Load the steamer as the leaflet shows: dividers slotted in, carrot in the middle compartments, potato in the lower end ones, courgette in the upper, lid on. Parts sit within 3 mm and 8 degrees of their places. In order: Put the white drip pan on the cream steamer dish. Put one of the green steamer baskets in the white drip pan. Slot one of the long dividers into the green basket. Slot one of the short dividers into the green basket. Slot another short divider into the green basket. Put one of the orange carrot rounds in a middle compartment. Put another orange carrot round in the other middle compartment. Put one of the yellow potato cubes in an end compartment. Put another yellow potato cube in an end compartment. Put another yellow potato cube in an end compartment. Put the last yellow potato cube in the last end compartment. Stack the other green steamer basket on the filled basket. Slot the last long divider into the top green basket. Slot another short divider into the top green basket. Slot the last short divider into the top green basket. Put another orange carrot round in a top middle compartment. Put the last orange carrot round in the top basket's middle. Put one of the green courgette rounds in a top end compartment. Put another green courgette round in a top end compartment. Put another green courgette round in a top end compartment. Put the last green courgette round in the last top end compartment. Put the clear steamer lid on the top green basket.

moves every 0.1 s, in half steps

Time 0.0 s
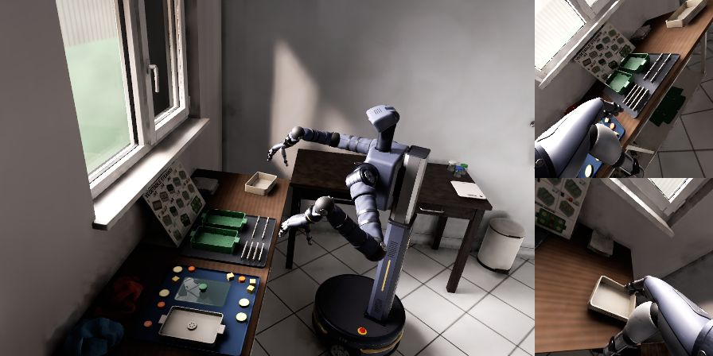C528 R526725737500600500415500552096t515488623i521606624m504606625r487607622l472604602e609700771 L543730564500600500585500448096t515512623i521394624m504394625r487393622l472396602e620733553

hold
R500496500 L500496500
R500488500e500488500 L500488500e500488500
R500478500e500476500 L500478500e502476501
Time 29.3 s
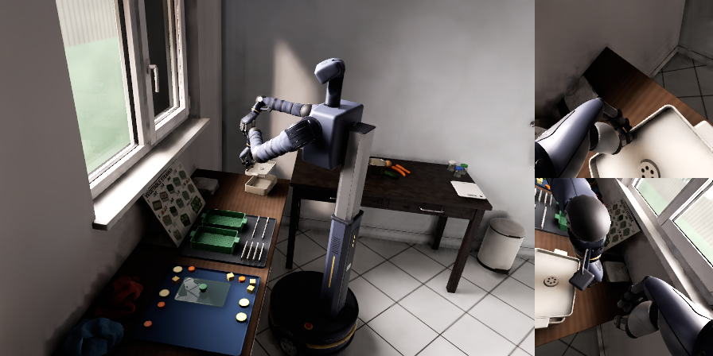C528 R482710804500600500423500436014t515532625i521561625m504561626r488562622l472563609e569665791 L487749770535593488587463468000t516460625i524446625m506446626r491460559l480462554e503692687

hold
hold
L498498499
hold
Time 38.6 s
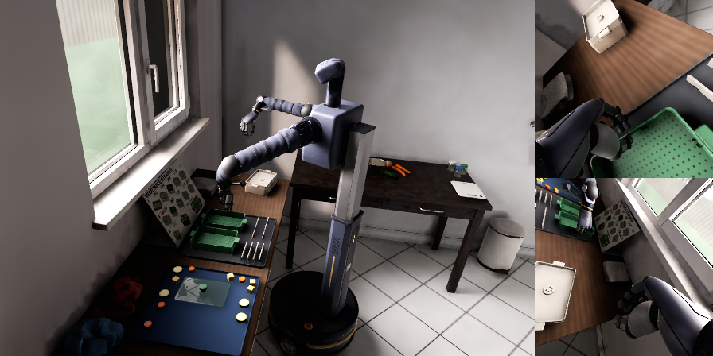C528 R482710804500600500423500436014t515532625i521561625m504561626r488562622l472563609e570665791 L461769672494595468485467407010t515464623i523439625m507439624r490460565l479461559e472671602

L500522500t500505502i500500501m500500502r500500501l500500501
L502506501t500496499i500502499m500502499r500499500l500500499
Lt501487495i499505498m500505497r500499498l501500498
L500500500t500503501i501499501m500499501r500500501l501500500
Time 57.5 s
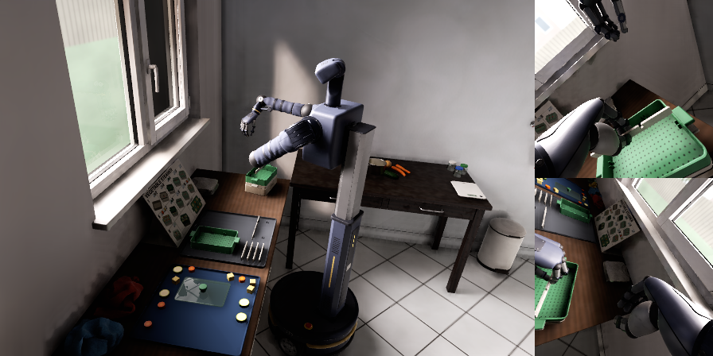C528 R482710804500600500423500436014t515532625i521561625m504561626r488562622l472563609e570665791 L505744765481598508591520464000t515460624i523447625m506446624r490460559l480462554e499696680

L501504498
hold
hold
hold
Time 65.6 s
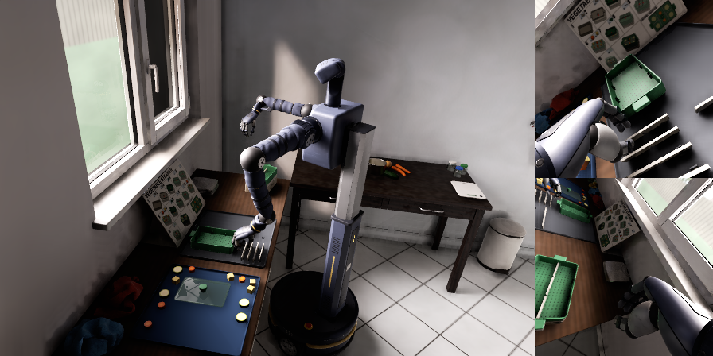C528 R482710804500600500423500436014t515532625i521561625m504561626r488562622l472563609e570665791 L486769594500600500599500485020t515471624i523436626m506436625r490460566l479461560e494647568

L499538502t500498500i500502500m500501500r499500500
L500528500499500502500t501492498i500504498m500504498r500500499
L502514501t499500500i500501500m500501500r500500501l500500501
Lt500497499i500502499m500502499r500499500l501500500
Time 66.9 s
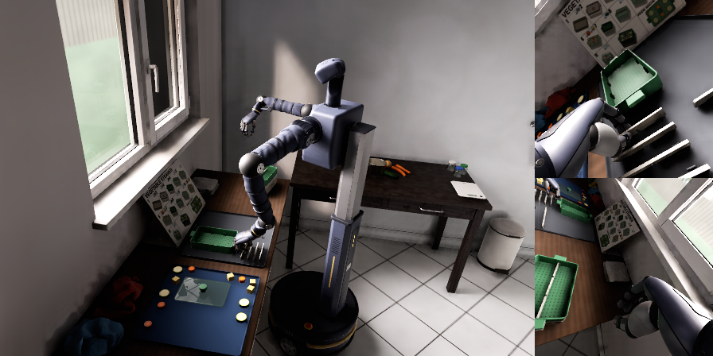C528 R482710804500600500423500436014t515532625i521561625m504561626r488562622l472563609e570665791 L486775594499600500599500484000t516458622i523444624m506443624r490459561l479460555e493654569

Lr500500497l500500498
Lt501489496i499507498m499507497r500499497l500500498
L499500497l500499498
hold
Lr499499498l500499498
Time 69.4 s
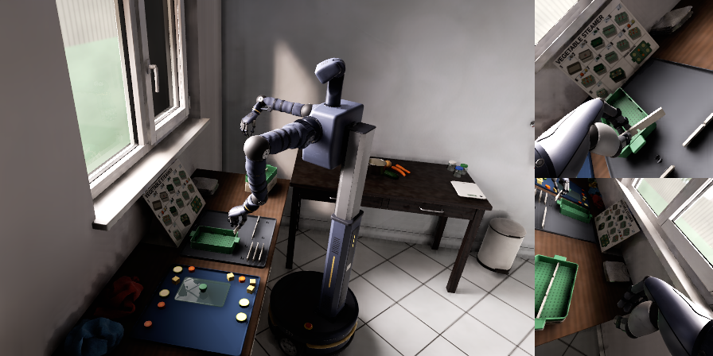C528 R482710804500600500423500436014t515532625i521561625m504561626r488562622l472563609e570665791 L479752615499600500591501460000t516458622i523444625m506444624r490457557l479461553e498634566

L499468605502534501500
L508478610502534501500
L512488609501534503500
L517494609502534501500
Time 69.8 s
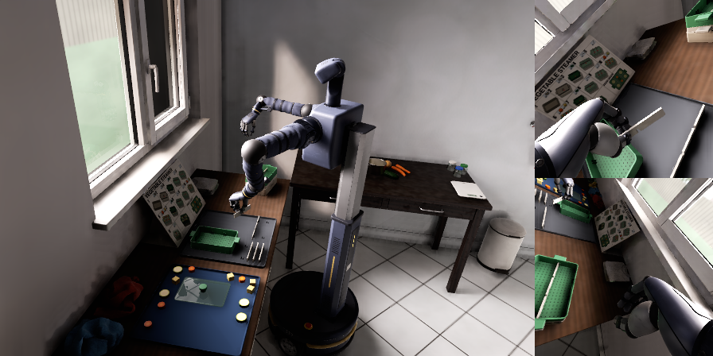C528 R482710804500600500423500436014t515532625i521561625m504561626r488562622l472563609e570665791 L480747639498600502578502438000t516458622i523444625m506444624r490457557l479461553e494641568

L517498609502534501500
L515498608502534501500
L515498608502534501500
L515496608502534501500
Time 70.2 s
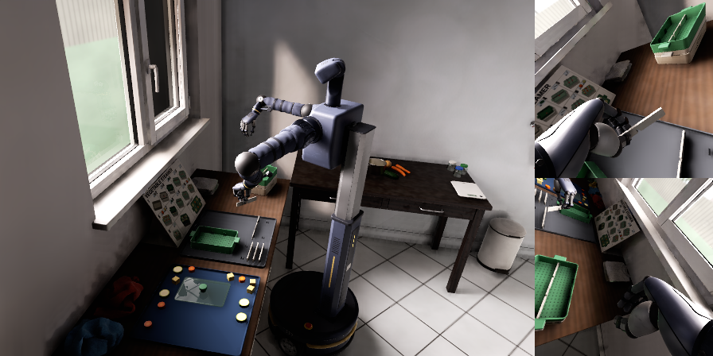C528 R482710804500600500423500436014t515532625i521561625m504561626r488562622l472563609e570665791 L483746663499600503560503420000t516458622i523444625m506444624r490457557l479461553e488656574

L515496608501534503500
L515496608501534503500
L517496609502534501500
L515496608502534501500e460544584
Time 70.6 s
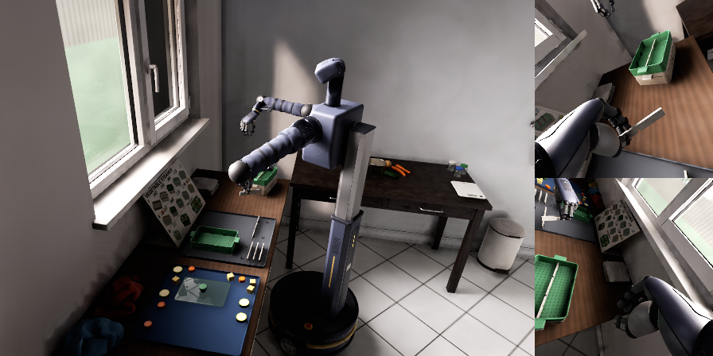C528 R482710804500600500423500436014t515532625i521561625m504561626r488562622l472563609e570665791 L486746684499600504540504408000t516458622i523444625m506444624r490457557l479461553e481671588

L517496607502534501500
L518496609502532501500
L518496611503532499500
L516494611501534498500
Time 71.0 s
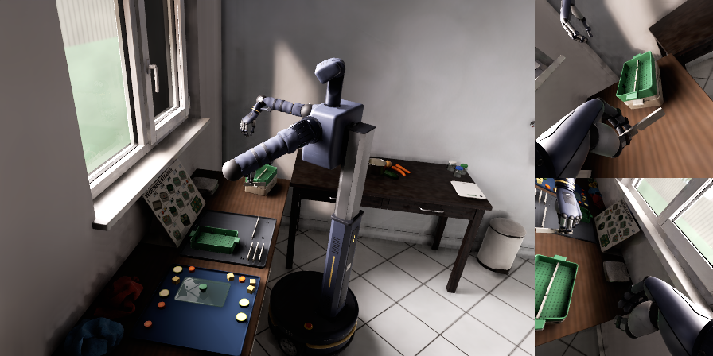C528 R482710804500600500423500436014t515532625i521561625m504561626r488562622l472563609e570665791 L490745712501600505512505401000t516458622i523444625m506444624r490457557l479461553e473678610

L513494608502534501500
L511494605502532501500
L513494606503532499500e484480613
L515492606503534499500e491476615
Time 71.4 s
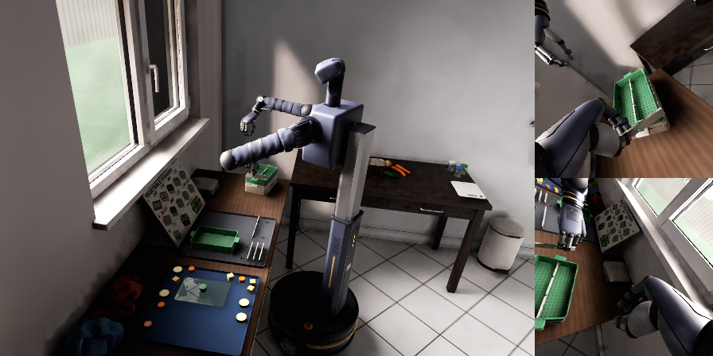C528 R482710804500600500423500436014t515532625i521561625m504561626r488562622l472563609e570665791 L493744735502600505487506401000t516458622i523444625m506444624r490457557l479461553e468676635

L514496604502532501500
L512502597502530501500
L510508571503522499500
L508512540503512499500
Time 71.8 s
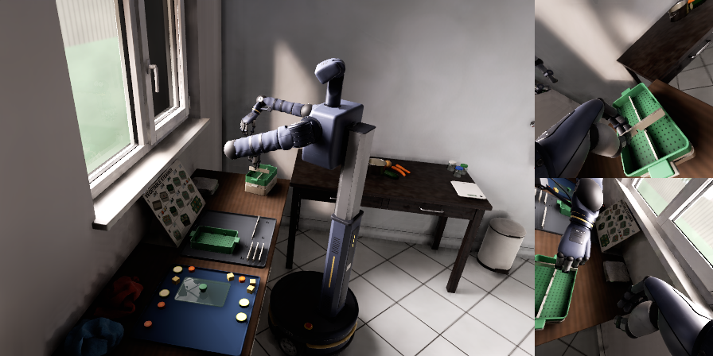C528 R482710805500600500423500436014t515532625i521561625m504561626r488562622l472563609e570665791 L495744756504600505465506406000t516458622i523444625m506444624r490457557l479461553e471675656

L505510516
L501504503500502500500
L501500498
L502500501
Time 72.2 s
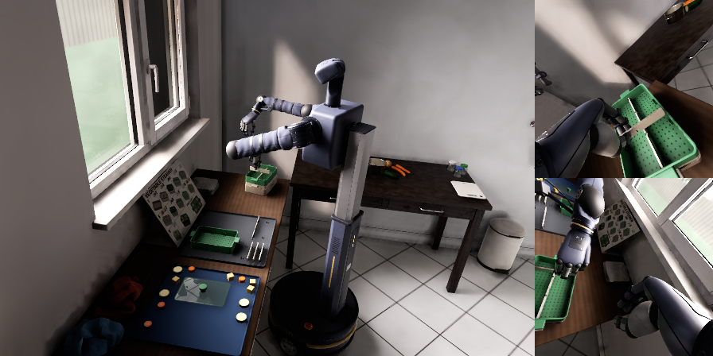C528 R482710804500600500423500436014t515532625i521561625m504561626r488562622l472563609e570665791 L496746758504600505463507407000t516458622i523444625m506444624r490457557l479461553e472676659

hold
hold
hold
hold
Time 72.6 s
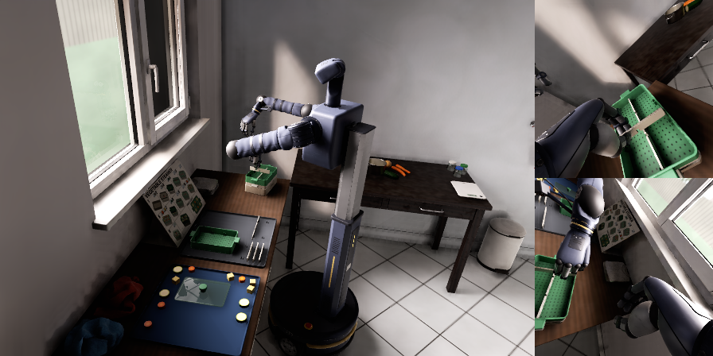C528 R482710804500600500423500436014t515532625i521561625m504561626r488562622l472563609e570665791 L496746758504600505463507407000t516458622i523444625m506444624r490457557l479461553e472677659

L500498500
L500500500502500501500
L499502497515504501500
L499506496523506501500
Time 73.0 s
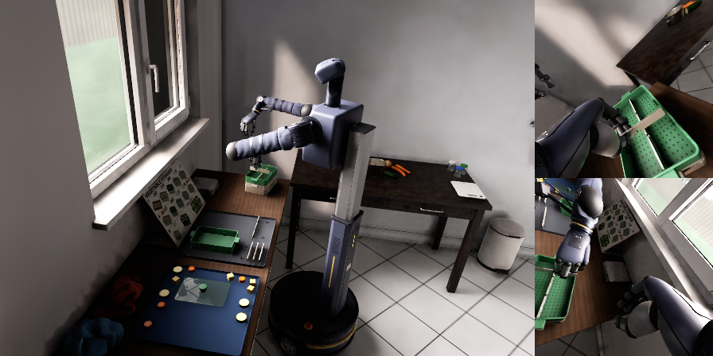C528 R482710804500600500423500436014t515532625i521561625m504561626r488562622l472563609e570665791 L496746758504599512461513409000t516458622i523444625m506444624r490457557l479461553e472678657

L499512496516504501500
L501514498
L503512497
L507508498
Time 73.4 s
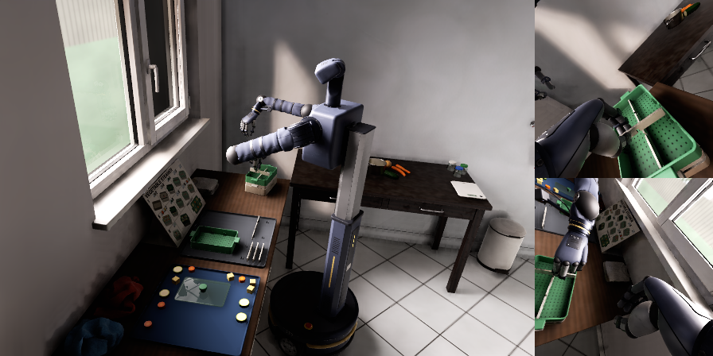C528 R482710804500600500423500436014t515532625i521561625m504561626r488562622l472563609e570665791 L496749758504598517460517410000t516458622i523444625m506444624r490457557l479461553e473681654

L504508499499500497500
L500510500
L498510499
L500508500
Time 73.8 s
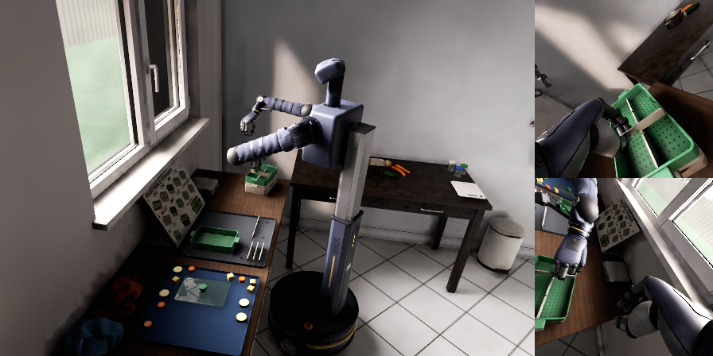C528 R482710804500600500423500436014t515532625i521561625m504561626r488562622l472563609e570665791 L497751758505598517460517410000t516458622i523444625m506444624r490457557l479461553e473682655

L500504500
L500502500
hold
hold
hold
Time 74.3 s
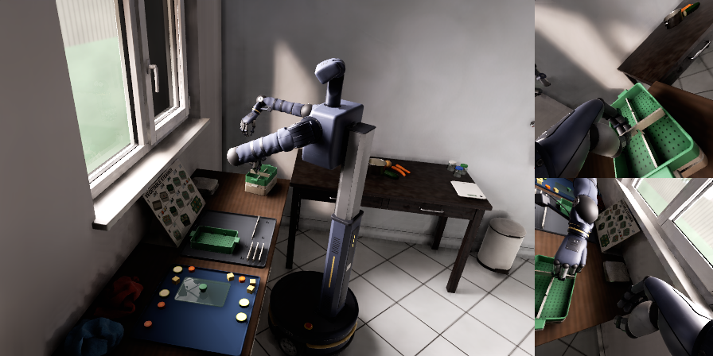C528 R482710804500600500423500436014t515532625i521561625m504561626r488562622l472563609e570665791 L497751758505598517460517410000t516458622i523444625m506444624r490457557l479461553e474683655

L501504498499500497500
L499506497
L499508497
L500508500
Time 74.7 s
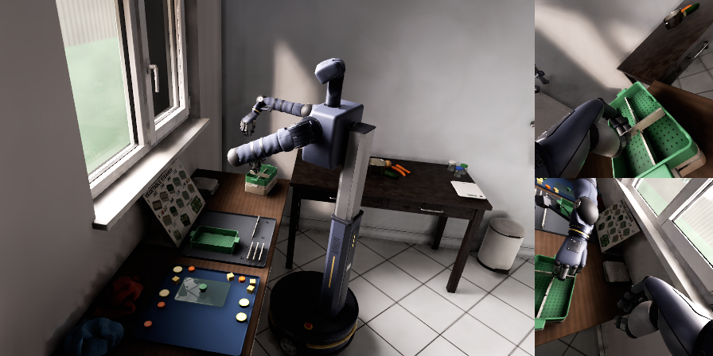C528 R482710804500600500423500436014t515532625i521561625m504561626r488562622l472563609e570665791 L496753758506599516461517410000t516458622i523444625m506444624r490457557l479461553e474683654

L502510501
L500512500498500499500
L498514499497500495500
L499516502497500491500e508508507
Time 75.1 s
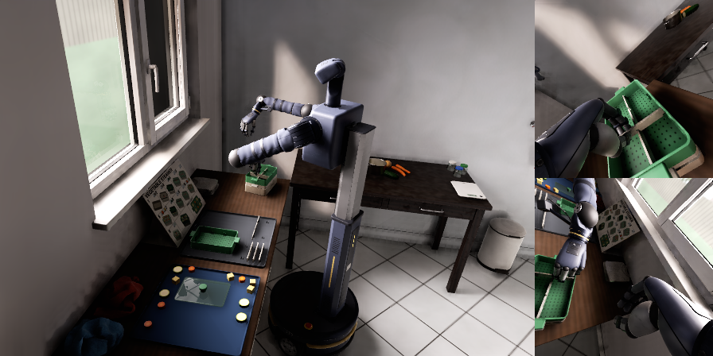C528 R482710804500600500423500436014t515532625i521561625m504561626r488562622l472563609e570665791 L496755758508599515461517410000t516458622i523444625m506444624r490457557l479461553e475685655

L499516502
L500514500
L500510500
hold
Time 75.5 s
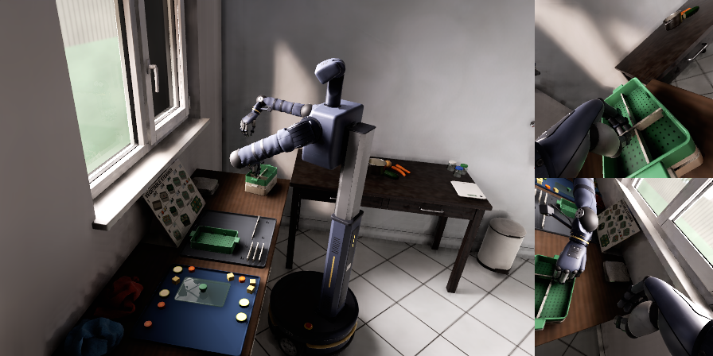C528 R482710804500600500423500436014t515532625i521561625m504561626r488562622l472563609e570665791 L496758758510598514461517409000t516458622i523444625m506444624r490457557l479461553e477687656

L500502500
hold
hold
Lt501491496i499505498m500505497l500501501
Lt500497499i500502499m500502499
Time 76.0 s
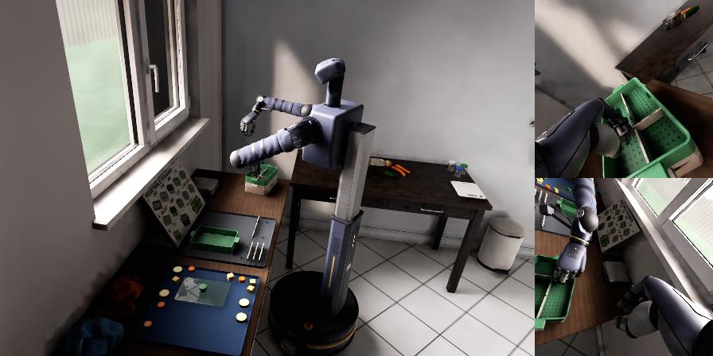C528 R482710804500600500423500436014t515532625i521561625m504561626r488562622l472563609e570665791 L496758758510598514461517409000t516458622i523444625m506444624r490457557l479461553e477687657

Lt500501500i500499500m500499500l500499500
Lt500502500i500498500m500498500l500499500
Lt500503500i500496500m500496500
Lt500504500i500496500m500496500
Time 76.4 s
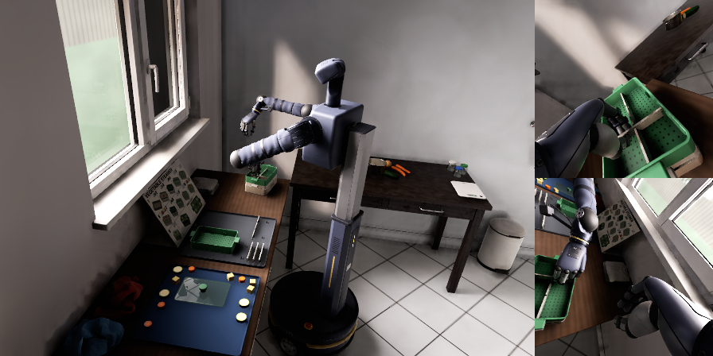C528 R482710804500600500423500436014t515532625i521561625m504561626r488562622l472563609e570665791 L496758758510598514461517409004t516461622i523442625m506442624r490457556l478461553e477687657

Lt500507501i500495500m500495500r500502503l501500502
Lt500507502i501496501m500496501r500501503l501501503
Lt500506502m500497501r500502507
Lm500498501
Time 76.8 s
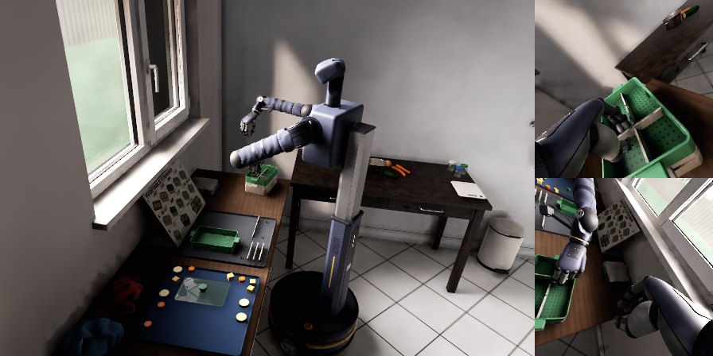C528 R482710804500600500423500436014t515532625i521561625m504561626r488562622l472563609e570665791 L496758758510598514461517409017t515468624i524436625m506437625r490459560l479461556e477687657

L500496500r500500504l500500502
L500476500t500501500r500500502
L499456497500498500500r500500502
L499450477500492500500l500500501
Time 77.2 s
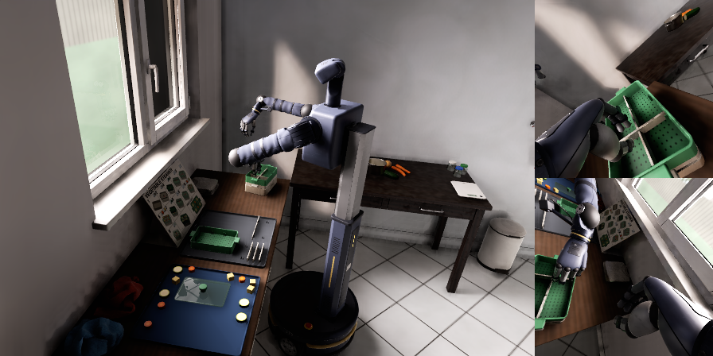C528 R482710804500600500423500436014t515532625i521561625m504561626r488562622l472563609e570665791 L496754758510598514462517409019t515470624i524436626m506436625r490459564l478462558e475684656

L498456449497484501500l500500501
L499476420497474501500
L502492399498468499500r500501501l501499501
L500500392496466499500
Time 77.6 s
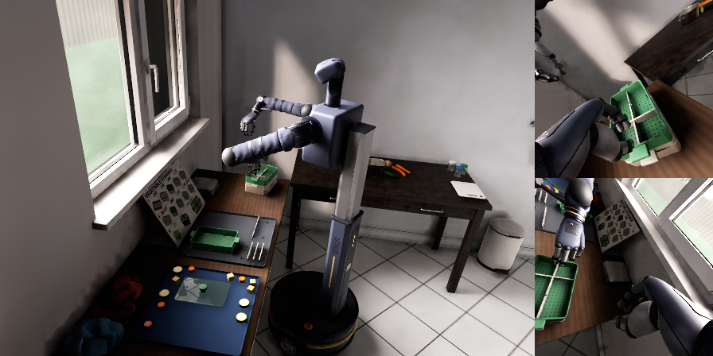C528 R482710804500600500423500436014t515532625i521561625m504561626r488562622l472563609e570665791 L496748742507599514478515404019t515470624i524436626m506436625r490459566l478461559e469679638

L495504393496466501500
L497506394497466501500
L500508392497464501500
L500512392496464501500
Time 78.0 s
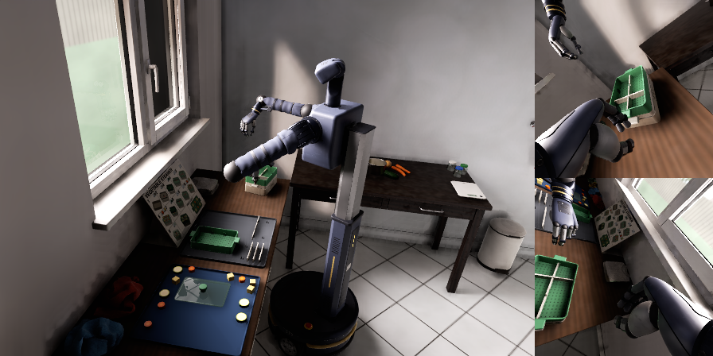C528 R482710804500600500423500436014t515532625i521561625m504561626r488562622l472563609e570665791 L495749718502599514505513401019t515470624i524436626m506436625r490460566l479461560e475684612

L500516392496466501500
L501518391496466501500
L501518391496466501500
L498516392496466499500
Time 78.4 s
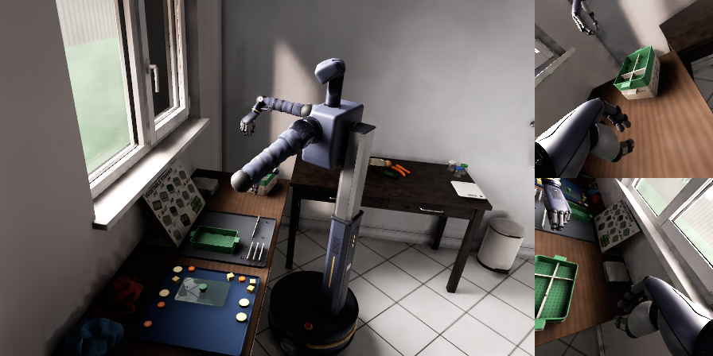C528 R482710804500600500423500436014t515532625i521561625m504561626r488562622l472563609e570665791 L495752694499599511531511405019t515470624i524436626m506436625r490460566l479461560e485682590

L496516391496466499500
L496516391496466501500
L497516394496466501500e521444448
L497514394496466499500e514438458
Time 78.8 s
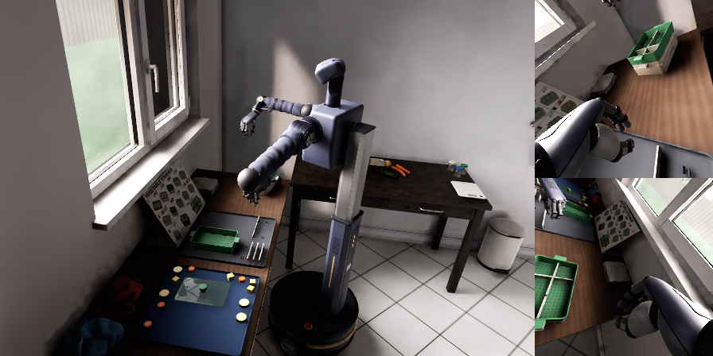C528 R482710804500600500423500436014t515532625i521561625m504561626r488562622l472563609e570665791 L495755669497600508554508416019t515470624i524436626m506436625r490460566l479461560e492671576

L497514394496466499500
L499516394496466499500
L497516394496466499500
L496514391497464497500
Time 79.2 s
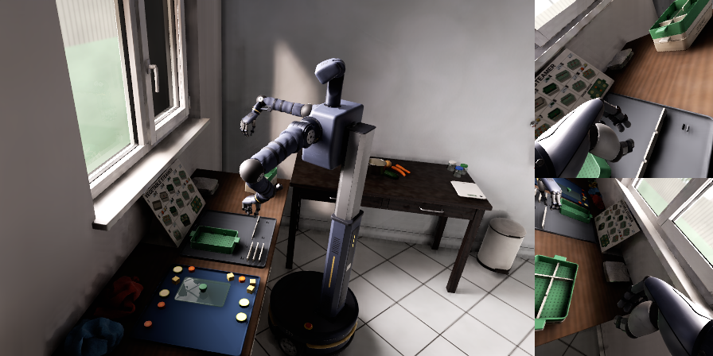C528 R482710804500600500423500436014t515532625i521561625m504561626r488562622l472563609e570665791 L494758649496600505572506430019t515470624i524436626m506436625r490460566l479461560e494658570

L498510392497464497500
L498512392497466497500
L498514392499466497500
L498514392498464499500
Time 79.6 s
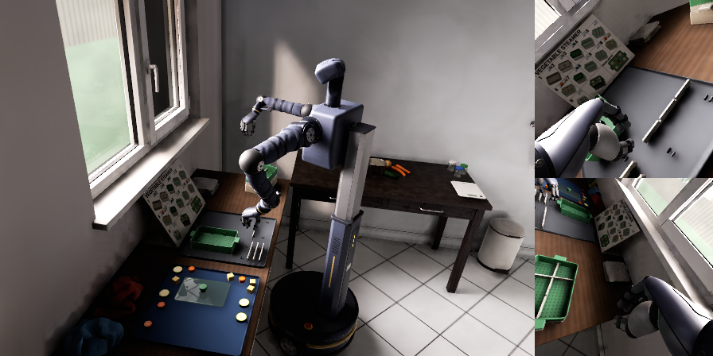C528 R482710804500600500423500436014t515532625i521561625m504561626r488562622l472563609e570665791 L494761621498600503589503454019t515470624i524436626m506436625r490460566l479461560e493649569

L498514392497464497500
L497516396497468497500
L496516404497470497500
L498518430499478497500
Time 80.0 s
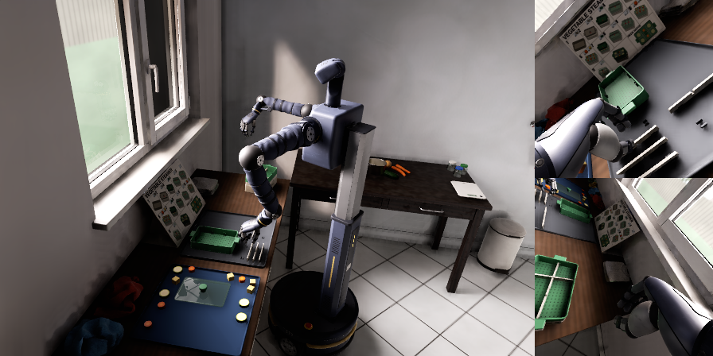C528 R482710804500600500423500436014t515532625i521561625m504561626r488562622l472563609e570665791 L493764599500600501598501478019t515470624i524436626m506436625r490460566l479461560e493645569

L499518458498488499500
L501512484498494499500
L501504496
L500502500
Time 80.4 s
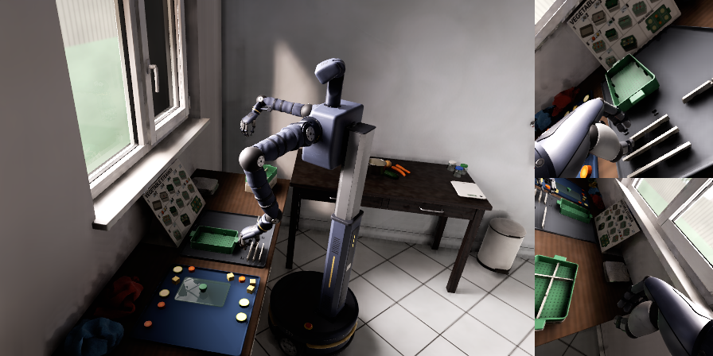C528 R482710804500600500423500436014t515532625i521561625m504561626r488562622l472563609e570665791 L493767593500600500599500484019t515470624i524436626m506436625r490460566l479461560e493647568

hold
L500500500
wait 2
L499520502t500498500i500501500m500501500
L497540501500498500500t500492498i499504499m500503499r500499499l500500499
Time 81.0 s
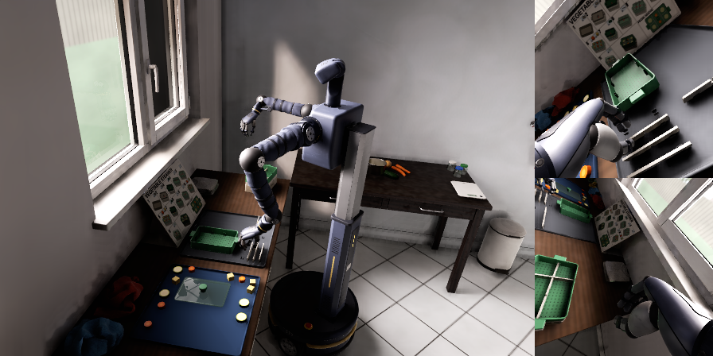C528 R482710804500600500423500436014t515532625i521561625m504561626r488562622l472563609e570665791 L493768593500600500599500484019t515470624i524436626m506436625r490460566l479461560e494649568

L497540501t500498500i500502500m500501500l500501500
L497528501t500492498i499505499m500504499r500500498l500500499
L497514501t500502501i500501501m500501501r500500501l500500501
Lt500497499i500502499m500502499r500501500l500499500
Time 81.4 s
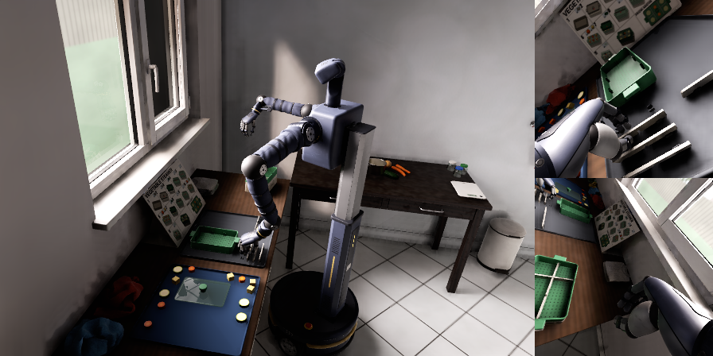C528 R482710804500600500423500436014t515532625i521561625m504561626r488562622l472563609e570665791 L493776593500600500599500485009t515464623i523441625m506440625r490460565l479461559e496655567

L500500500t500504501i501499500m500499500r500500501l500500501
Lt500502501m500500501
Lm500500501
hold
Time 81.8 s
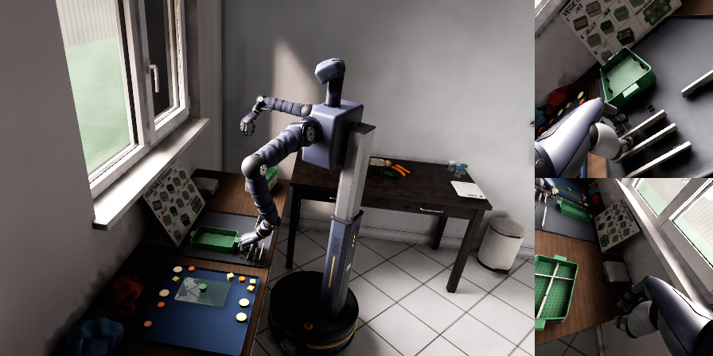C528 R482710804500600500423500436014t515532625i521561625m504561626r488562622l472563609e570665791 L492776593500600500599500485012t515467624i524440625m506439625r490460566l478461560e496655567

Lt500496500i500503501m500504500
Lt500494500i500504501m500505500
Li500505500m500505500
Lt500495500i500507500m500506500
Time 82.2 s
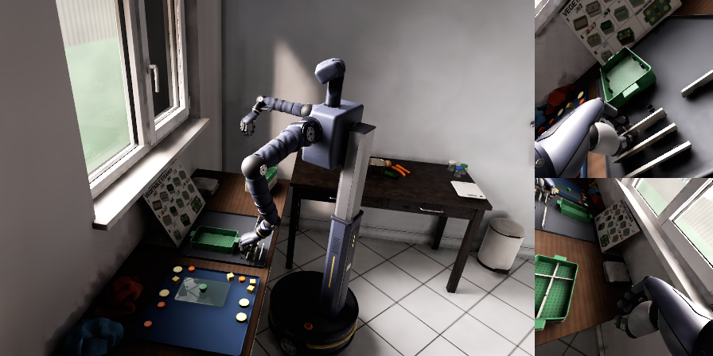C528 R482710804500600500423500436014t515532625i521561625m504561626r488562622l472563609e570665791 L493776593500600500599500485003t515462625i524444626m506444626r490460566l478461560e496655567

Lt500498500i500506500m500506500
Lt500495499i499503499m500502499
Lt501488495i498504497m500504497r500500498l500500498
L501500498t502480492i498506496m499506495r500500497l501500497
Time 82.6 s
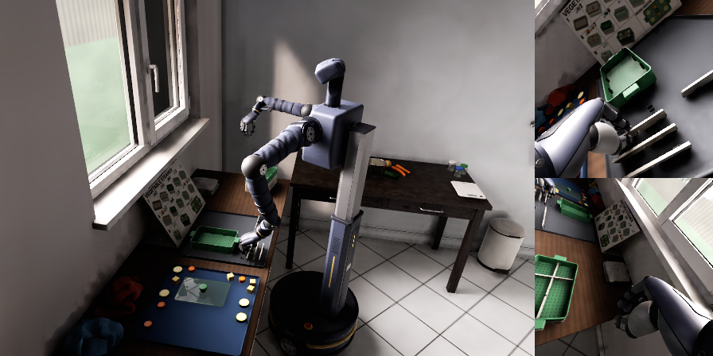C528 R482710804500600500423500436014t515532625i521561625m504561626r488562622l472563609e570665791 L493776593500600500599500485000t515461625i524447626m507446625r490460565l478461559e496655567

Lt502480492i498507496
Lt502481493i498510496m499509496r500500497l501499497
Lr500500497
Ll501500498
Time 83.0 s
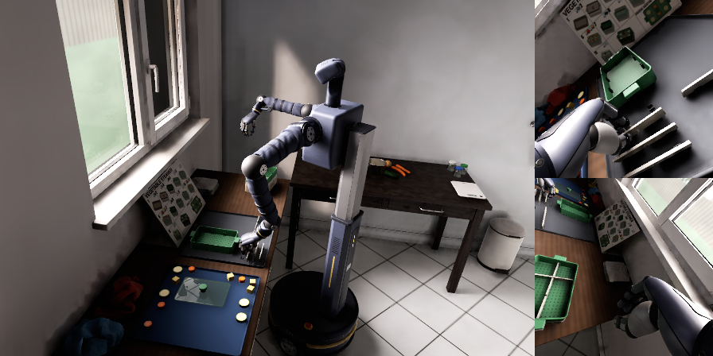C528 R482710804500600500423500436014t515532625i521561625m504561626r488562622l472563609e570665791 L493776593500600500599500485000t515460624i524446626m506446625r490460562l479460556e496655567

Lr500500497l500500498
Ll501502499
hold
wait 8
L500478506500502500500
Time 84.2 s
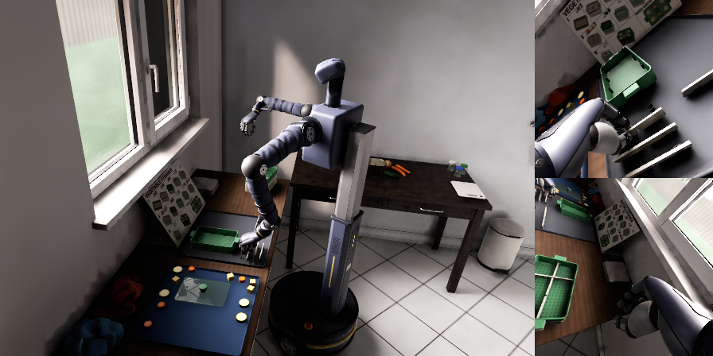C528 R482710804500600500423500436014t515532625i521561625m504561626r488562622l472563609e570665791 L493775593500600500599500485000t515460624i524446626m506446625r491460559l480462554e496655567

L503458518500506500500
L506460552499516502500
L506470589501524503500
L506478603502528501500
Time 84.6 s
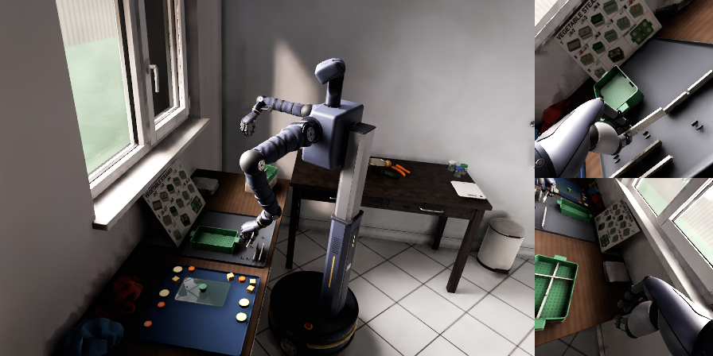C528 R482710804500600500423500436014t515532625i521561625m504561626r488562622l472563609e570665791 L493768604499600500597501474000t515460624i524446626m506446625r491460559l480462554e494650568

L505482607500530500500
L504484609502532501500
L506486609502532501500
L505482607502530501500
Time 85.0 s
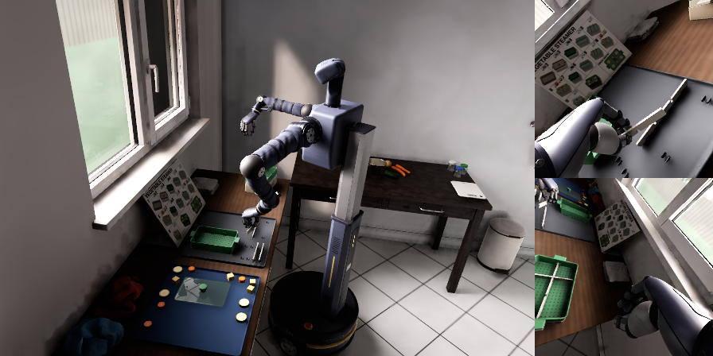C528 R482710804500600500423500436014t515532625i521561625m504561626r488562622l472563609e570665791 L494764628499600501588501452000t515460624i524446626m506446626r491460559l480462554e494655568

L505478605502530501500
L505480605502530501500
L506482608502530501500
L507484606502532501500e491556528
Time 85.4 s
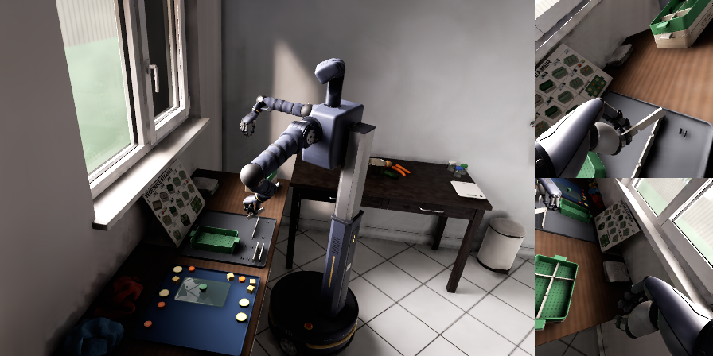C528 R482710804500600500423500436014t515532625i521561625m504561626r488562622l472563609e570665791 L495760652499600502575502434000t515460624i524446626m506446626r491460559l480462554e494665571

L508484604502532501500
L508484604502530501500
L510484604502530501500
L508480604502530501500
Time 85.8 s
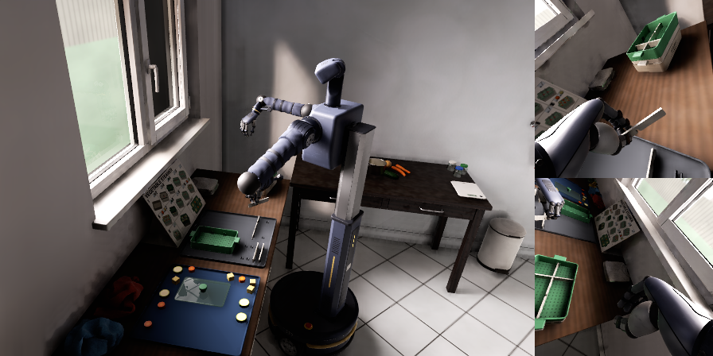C528 R482710804500600500423500436014t515532625i521561625m504561626r488562622l472563609e570665791 L497756678499600503555503416000t515460624i524447626m506446626r491460559l480462554e491679580

L506480603502530501500
L506480603502532501500
L508478604502532501500e466534584
L507478606502530501500e463526591
